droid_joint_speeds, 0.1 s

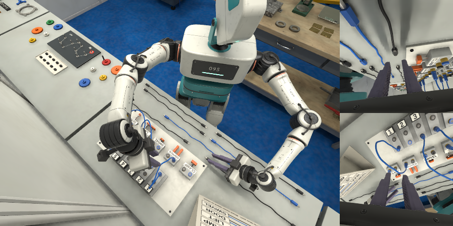R joints 117 15 -112 32 -46 103 85, 591 -172 1140, -7 29 -95, -91 -40 -6, 28. L joints 83 34 -98 66 -39 78 -98, 477 79 904, -37 -67 -64, 87 -49 0, 28. Torso joints 349. Base. Camera 737 -93 1767, -48 -9 -87, -19 98 0

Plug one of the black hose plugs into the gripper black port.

[0.27, -0.25, 0.02, -0.13, -0.07, 0.39, -0.12, 0.78, -0.04, -0.04, 0.00, -0.07, 0.00, 0.00, -0.04, 0.78, 0.000, 0.000, 0.000, 0.00]
